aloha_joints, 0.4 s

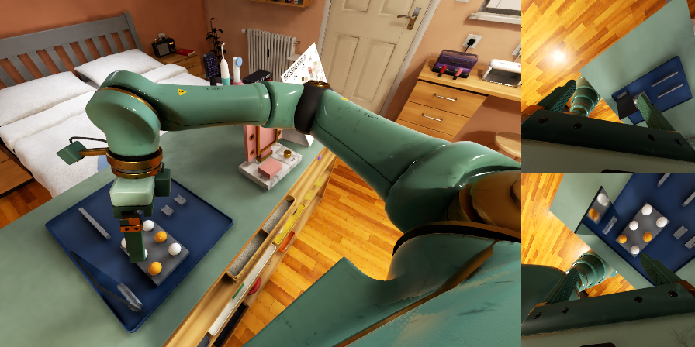R joints 84 22 -76 106 -120 102 -18, 391 11 236, -11 32 -94, 92 -32 -22, 110. L joints 130 72 -96 112 -126 144 -134, 371 369 393, 1 0 -100, 87 -50 0, 110. Torso joints 381. Base. Head -36 47. Camera 116 -47 577, 55 -40 -73, -59 -81 0
[2.266, 1.254, -1.677, 1.947, -2.208, 2.508, -2.334, 1.00, 1.470, 0.383, -1.318, 1.857, -2.094, 1.782, -0.314, 1.00, 0.381, 0.000, 0.000, 0.000, -0.627, 0.821]

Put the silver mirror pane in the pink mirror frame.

[2.265, 1.255, -1.676, 1.946, -2.207, 2.507, -2.334, 1.00, 1.545, 0.158, -1.401, 1.635, -2.040, 1.691, -0.870, 1.00, 0.381, 0.000, 0.000, 0.000, -0.626, 0.821]
